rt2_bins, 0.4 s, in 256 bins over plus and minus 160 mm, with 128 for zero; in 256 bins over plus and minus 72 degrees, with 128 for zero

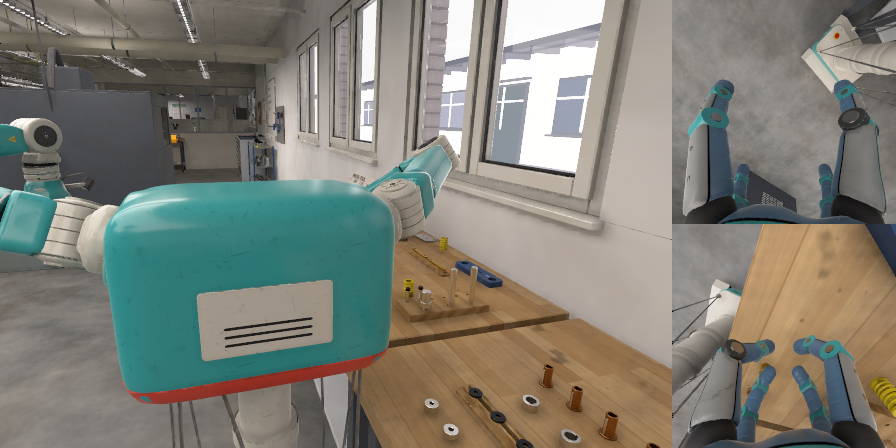R 372 -276 60, -1 -1 -100, -34 -94 1, 32, tips 0 -23 123, 23 0 123, 0 22 123, -22 0 123. L 290 401 278, 0 0 -100, 0 -100 0, 126, tips 0 73 123, 73 0 123, 0 -73 123, -73 0 123. Base. Camera -635 54 529, 92 -28 -26, -28 -96 1

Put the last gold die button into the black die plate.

0 126 128 129 128 128 128 191 128 128 128 128 128 128 128 128 128 128 128 128 126 128 128 128 128 128 0 128 128 128 128 128 128 128 128 128 128 128 128 76 128 126
